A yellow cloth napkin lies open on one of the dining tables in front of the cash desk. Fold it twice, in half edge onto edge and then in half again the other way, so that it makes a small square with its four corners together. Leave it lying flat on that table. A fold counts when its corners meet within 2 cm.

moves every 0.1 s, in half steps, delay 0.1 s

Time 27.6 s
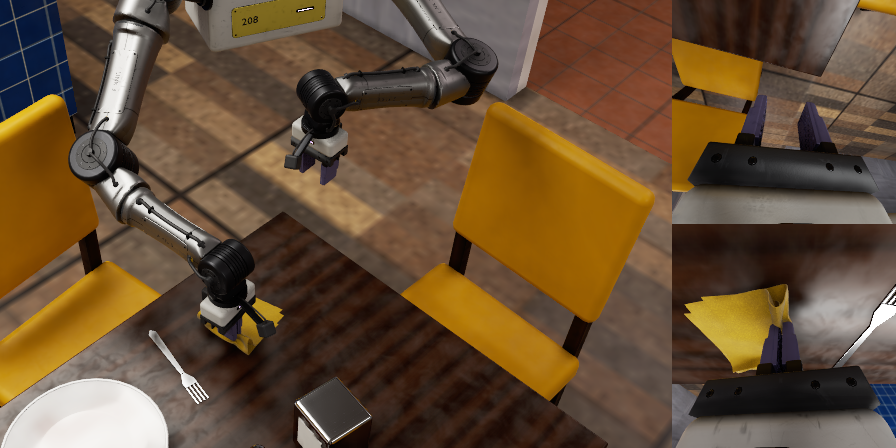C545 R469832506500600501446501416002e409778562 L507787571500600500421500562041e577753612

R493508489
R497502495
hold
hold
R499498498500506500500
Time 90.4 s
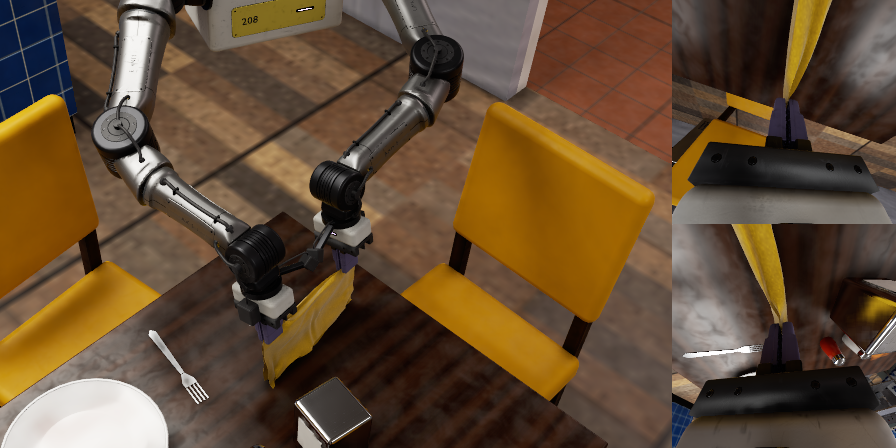C545 R487811491520597484576474440002e416758552 L520811534521597484424526560002e560747603

R446562544480500472500 L447560541481500474500
R446562546481500474500 L447560541481500476500
R447556543481500476500 L449554541481500476500
R454546537481500476500 L454546537482500478500
R459540532484500478500 L459540534482500480500
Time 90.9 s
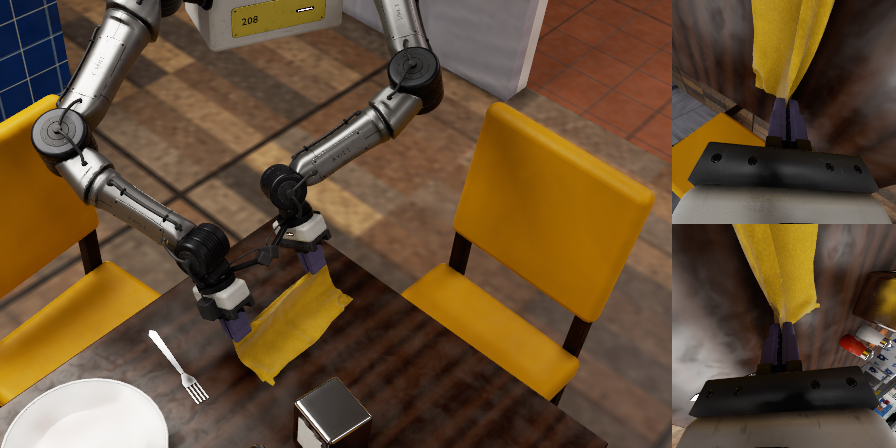C545 R473826502541585467567447447002e389768563 L506826544541585467433552553002e549755602

R464532528487498481500 L466530528485500481500
R471522524488498485500 L473522522488500485500
R479514516491500490500 L479514516493500489500e468506498
R486510510 L487508512
R493504504 L493504504
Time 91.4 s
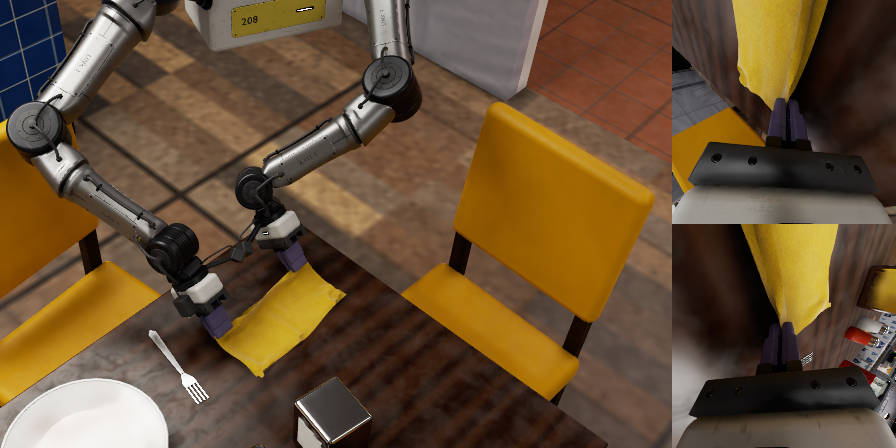C545 R466831508551576460560435453002e379770570 L499832550550577460440564548002e541758602

hold
L500500500
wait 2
R500500500500502500518 L502498499500500500518
R498500501 L502496499
R497500503501500502500 L501496502
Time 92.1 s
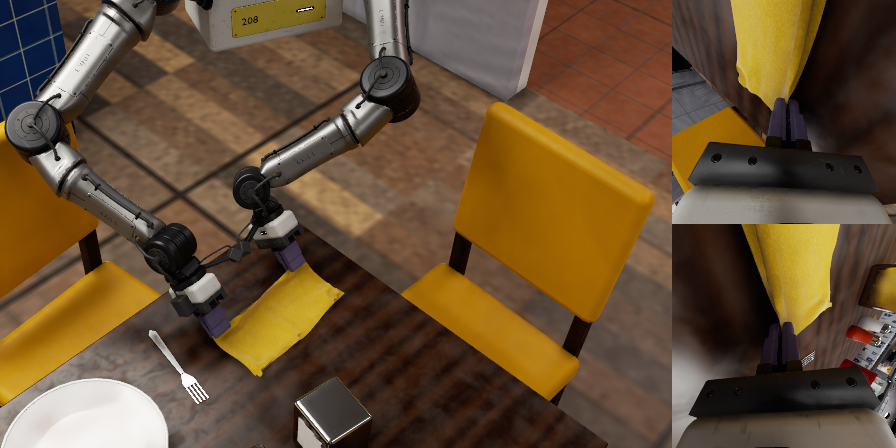C545 R466832508550576460560436452002e378770570 L499832550550577460440564548003e541759602

R495498503 L497498503
R491496506503500503500 L491496506501500504500
R488494509506500507500 L486494510504500507500
R483490513512500513500 L483490513512500513500
R479484516515500519500 L481484515518500520500
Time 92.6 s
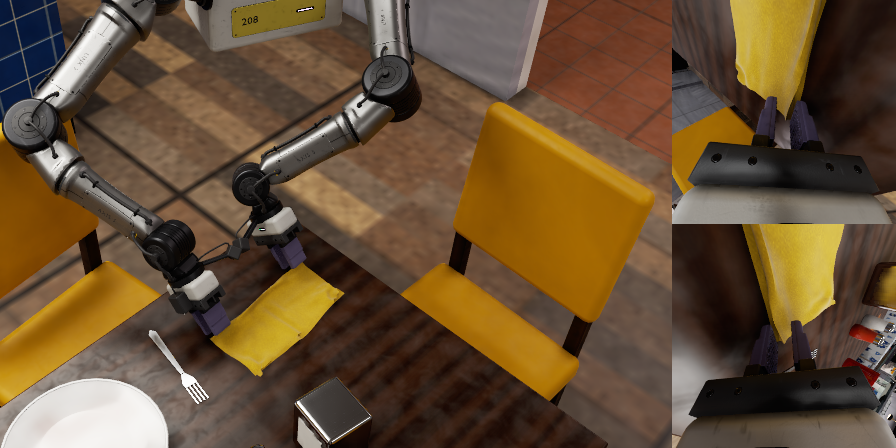C545 R463831510547580462562440450020e377768570 L497830552547579462438561549020e542758602

R483470513522500527500 L483470513522500527500
R489458511527502532500 L489456511525500531500
R506444509522516521500 L499432511519502524500
R522440506517532508505 L511416511512502513505e545454498
R536462509516550504500 L519424516509504512500e550450501
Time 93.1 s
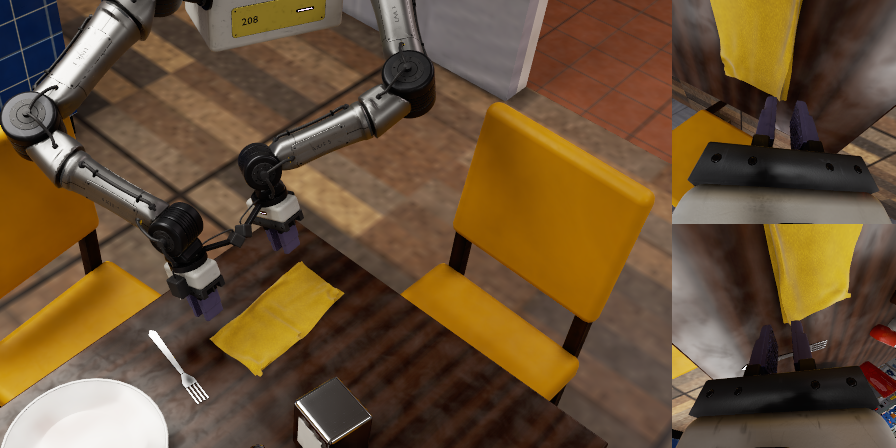C545 R461820513527593476567464436020e380762565 L494818555528593477427536558020e553751602

R545488513518562504509 L524440520511504511509e552466507
R553500513519568501500 L529448521511504511500e551478511
R551502513519570501512 L529450521512504513511e551478513
R549506514519570503500 L526454520512504513500
R549508514519570503504e568516482 L527456522511504511503
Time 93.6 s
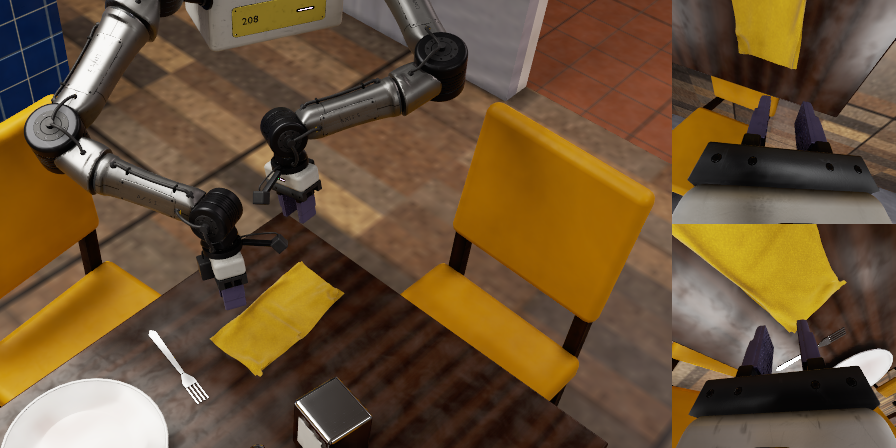C545 R473817516512597481520479404032e396767560 L501802561516598486426521564033e566744605

R551508513519570501500 L527458522512504513500
R550510516519570501503 L527462522512504513504
R550512517519570503500 L527464522514506513500
R548512516518566504500 L524466520511504511500
R538510510513552503500 L521474515509504510500
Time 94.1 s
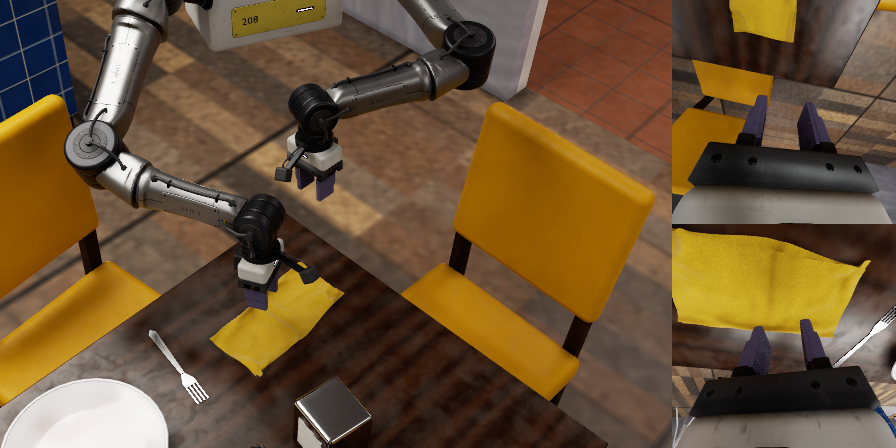C545 R487820520501600495457496410039e413772557 L508791567504600496428505569040e578741610

R527506507511536501500 L515484510506502507500
R514504505506520500500 L506492507
R502502501502508499503
L498500501502500499500
hold
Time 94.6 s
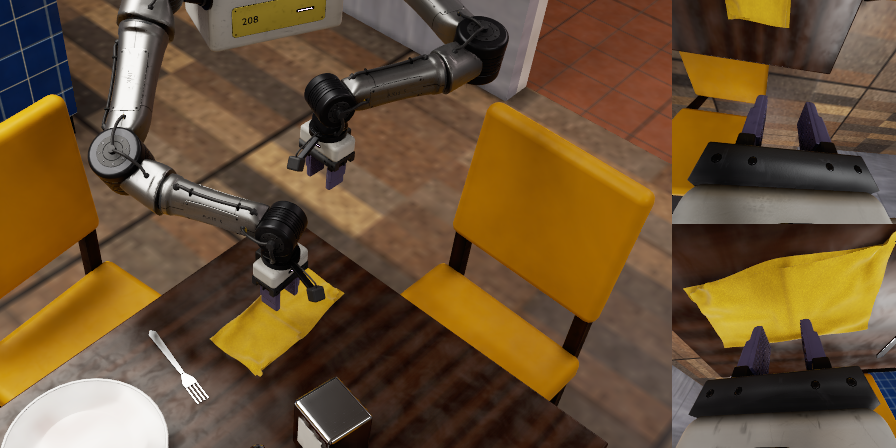C545 R492821522500600501437501422039e418773558 L510788569500600499428500570040e580741611

hold
hold
hold
R499532496498500501500
R497562495
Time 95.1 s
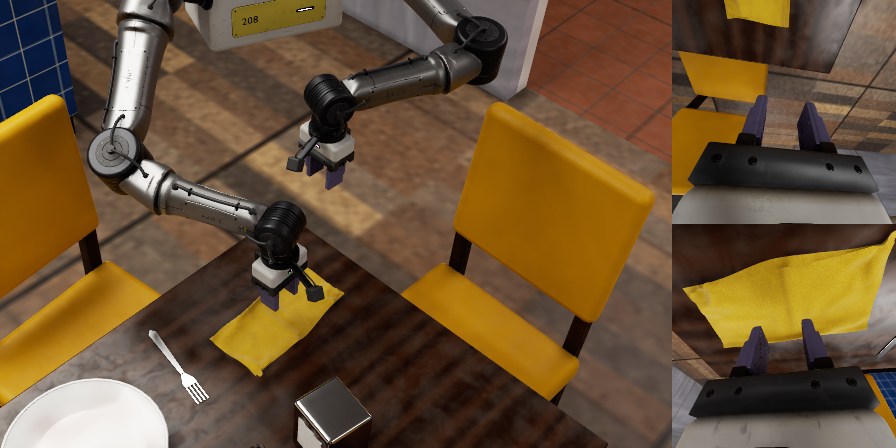C545 R491823521500600500437500422042e418774558 L510788569500600500428500570040e580741611

R498566499
R500548500
R500532500
R499520498498502501490
R499512498
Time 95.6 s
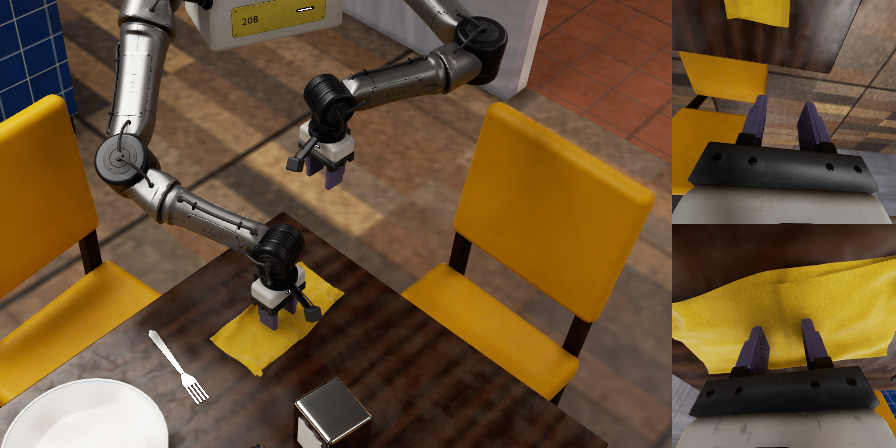C545 R491835521500600500437500422042e420779560 L510788569500600500428500570040e580741611

R500506500500500500490
hold
R498504501500500500490
R499506502500500500490
R499506502500500500490
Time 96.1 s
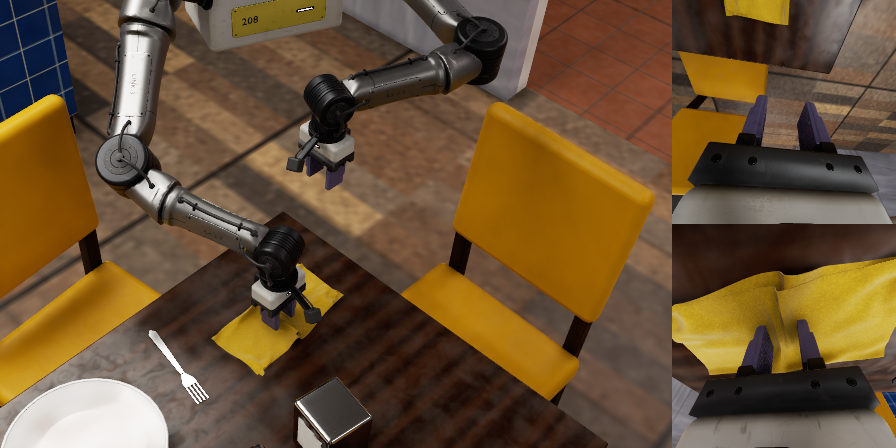C545 R491835521500600500437500422033e420779560 L510788569500600500428500570040e580741611

R499506502500500500490
R498504501500500500490
R499506502500500500490
R499506502501500502490
R499506502501500502490
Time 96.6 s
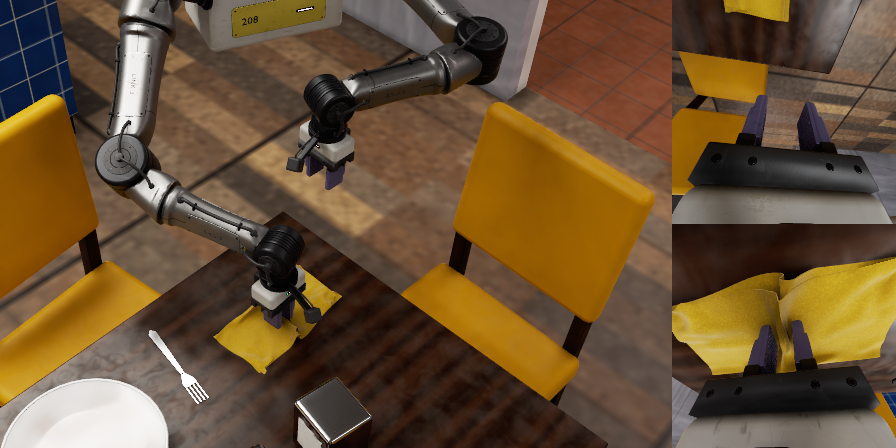C545 R491835521500600500437500422013e420779560 L510788569500600500428500570040e580741611

R499504502500500500493
R499502502500500500494
R498498501500500500495
R498488501
R498480501
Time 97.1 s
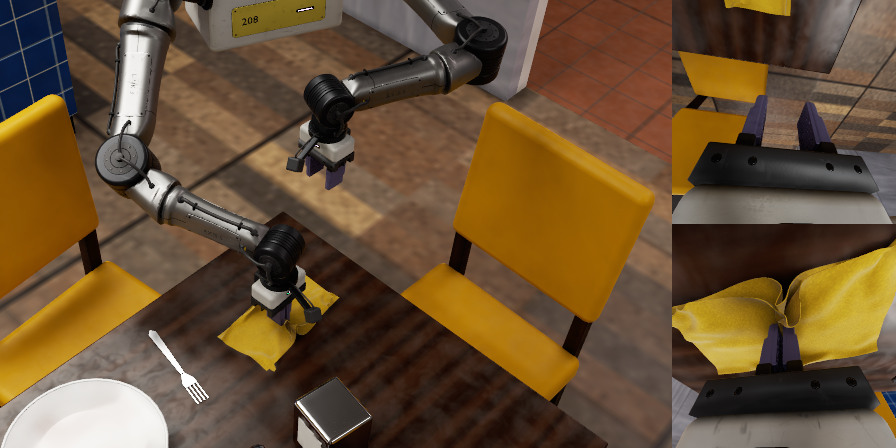C545 R491834521500600499437500422003e420778560 L510788569500600500428500570040e580741611

R500484500
Re498490494
hold
hold
hold
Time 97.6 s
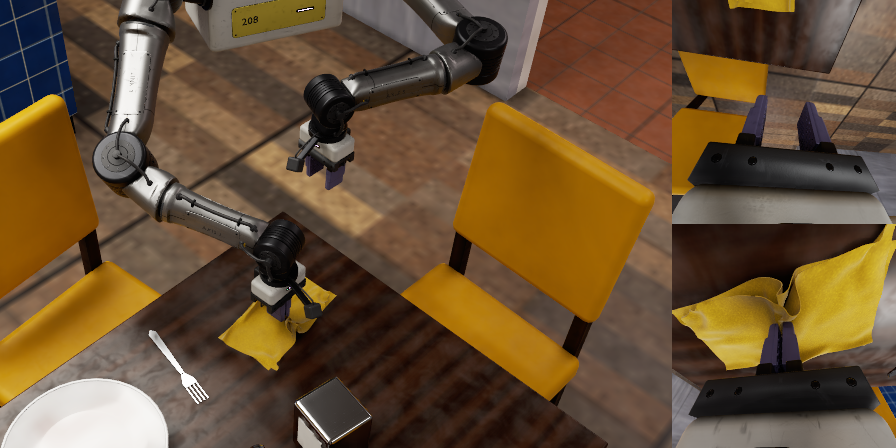C545 R491832521500600499437500422003e419777559 L510788569500600500428500570040e580741611

hold
R498510501502500499500
R498520501502502499511
R498520501
R500512500500500500523
R500506500
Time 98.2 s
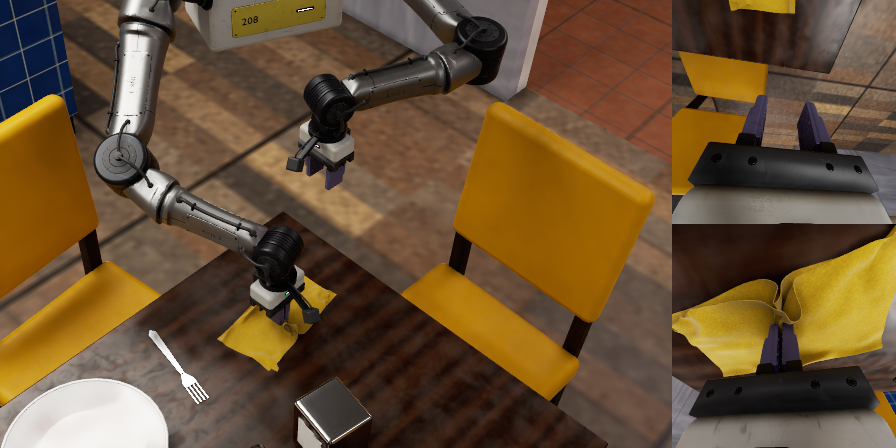C545 R491835521500600500436500423008e420778560 L510788569500600500428500570040e580741611

R500504500500500500529
R499506502
R499506502501500502517
R498506501
R498506501500500500504
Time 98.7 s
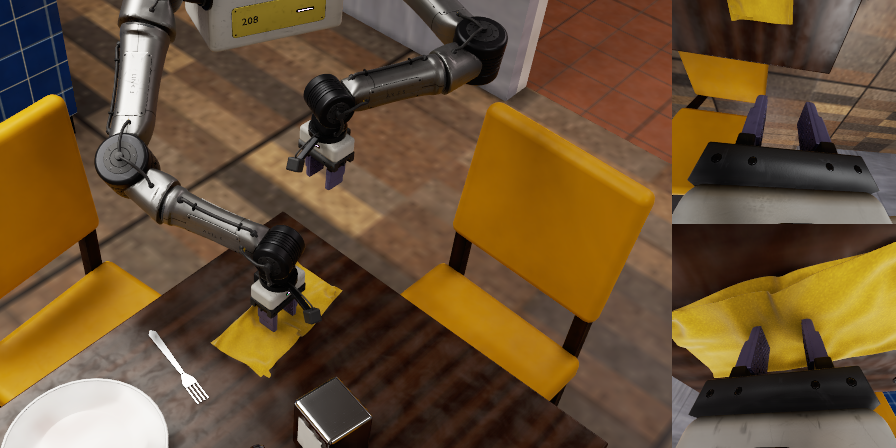C545 R491835521500600500437500423042e420778560 L510788569500600500428500570040e580741611

hold
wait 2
R498504501
R498496501
R501484502500500500496
R508462498
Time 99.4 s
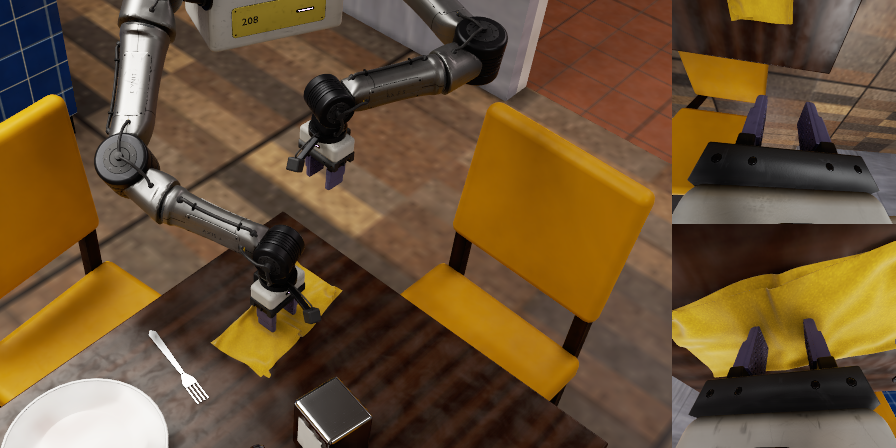C545 R491834521500600500437500423046e420778560 L510788569500600500428500570040e580741611

R515450494500500500497
R513464494
hold
R499500502
hold
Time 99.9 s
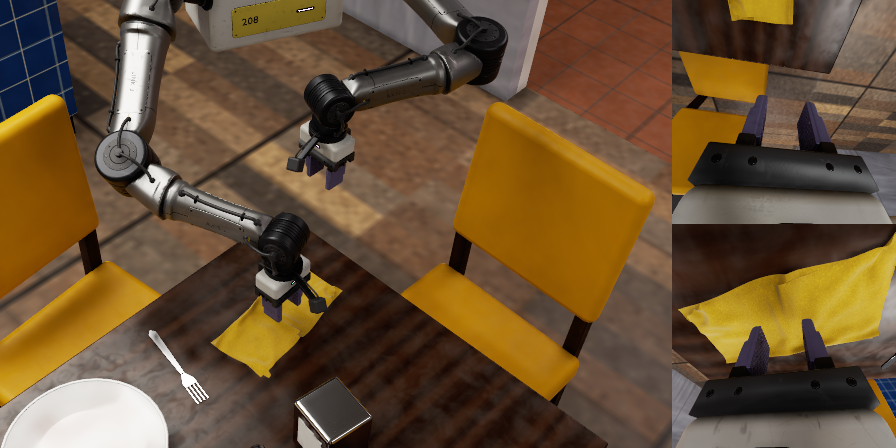C545 R493827520500600500437500423043e421775558 L510788569500600500428500570040e580741611

hold
hold
hold
hold
R497512503500496500523 L508498506500500500505
R493522506500490500535 L516498512500498500512
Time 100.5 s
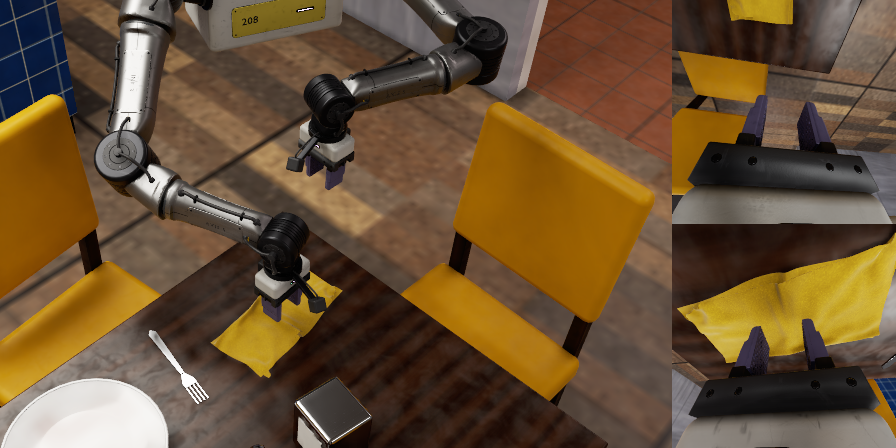C545 R493827520500600500437500423043e420775558 L510788569500600500428500570040e581741612

R492526508500490500500 L524496518
R494524508500492500500 L529494521500496500518
R497520505 L531494523
R501516502500498500500 L532494525500496500508
R500514500 L532494525500496500500
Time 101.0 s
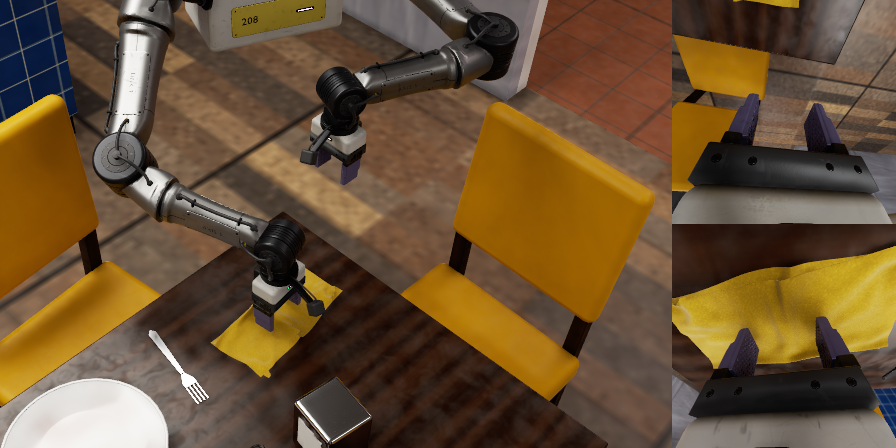C545 R491833522500600500442500418078e419778560 L517787574500600500427500568062e588740617

R500512500 L531494523500496500507
R500508500 L531494523500496500500
R500504500 L531494523500496500506
R499504504500496500500 L532494525500496500500
R497504511500490500500 L532494525500496500507
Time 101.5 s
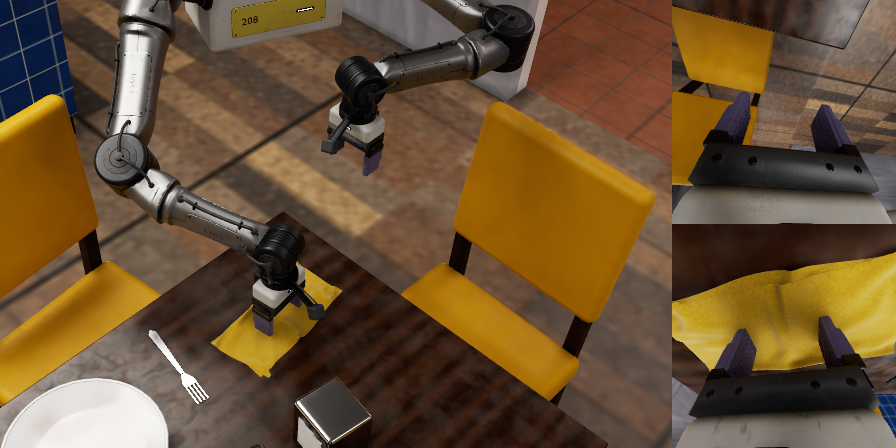C545 R491835522500600500443500418078e420778560 L526785580500600499424500565078e597740624

R498504521500482500500 L532494525502496499500e525488524
R496504530500476500500 L530494525502496499503
R495504536500472500500 L524496518
R494504539501470502500 L516496514500498500500
R494504539501468502500
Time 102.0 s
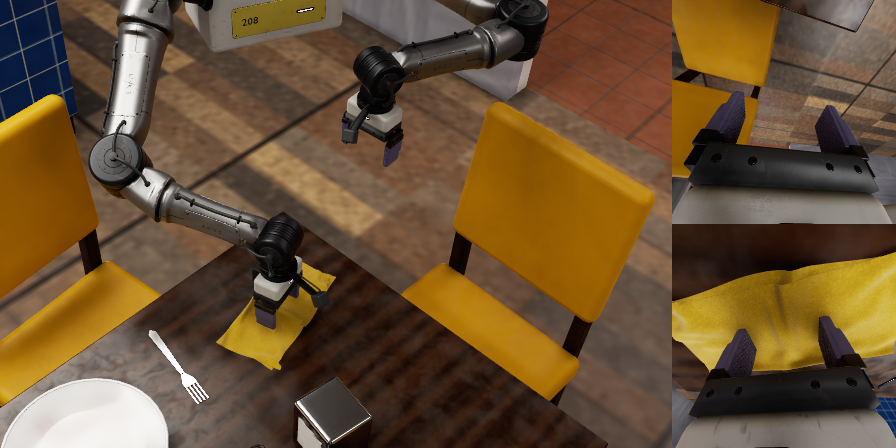C545 R491835528500600500459500409078e416779561 L533784586500600500422500563088e603738630

R496504538502468499500
R494504539502468499500
R494504541500468500500
R494504541501466502500e485494500
R496504540501466502500e487492499
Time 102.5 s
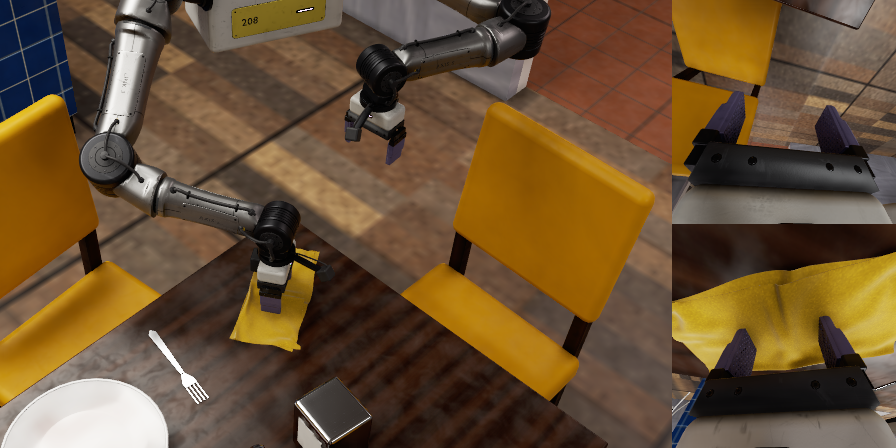C545 R490835538500600500488500401078e411778561 L533783587500600500422500562088e603738630

R496504538500468500500
R494504539500468500500
R494504541500468500500 L501502502
R494504541500468500500
R494504539501468502500
